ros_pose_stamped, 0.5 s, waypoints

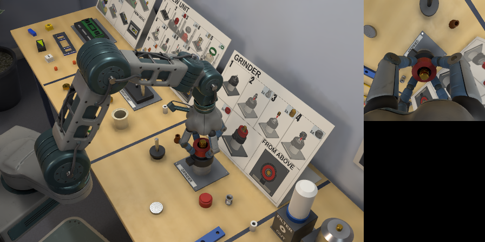R 454 -321 916, 0 -1 -100, 92 -38 1, 52, tips 0 -36 157, 36 0 157, 0 35 157, -35 0 157. Base. Camera -222 -796 1845, 54 45 -71, 64 -77 0
pose: {position: {x: 0.4539, y: -0.3208, z: 0.9162}, orientation: {x: 0.831, y: 0.556, z: 0.000, w: 0.004}}
gripper: {position: 0.0520}
thumb: {thumb_x: 0.0000, thumb_y: -0.0364, thumb_z: 0.1569}
index: {index_x: 0.0356, index_y: 0.0000, index_z: 0.1569}
middle: {middle_x: 0.0000, middle_y: 0.0346, middle_z: 0.1570}
ring: {ring_x: -0.0353, ring_y: 0.0000, ring_z: 0.1569}
base: {forward: 0.0000, left: 0.0000, turn_left: 0.000}

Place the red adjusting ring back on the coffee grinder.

pose: {position: {x: 0.4524, y: -0.3210, z: 0.9159}, orientation: {x: 1.000, y: 0.003, z: 0.000, w: 0.003}}
gripper: {position: 0.0372}
thumb: {thumb_x: 0.0000, thumb_y: -0.0224, thumb_z: 0.1526}
index: {index_x: 0.0127, index_y: 0.0000, index_z: 0.1474}
middle: {middle_x: 0.0000, middle_y: 0.0124, middle_z: 0.1479}
ring: {ring_x: -0.0124, ring_y: 0.0000, ring_z: 0.1473}
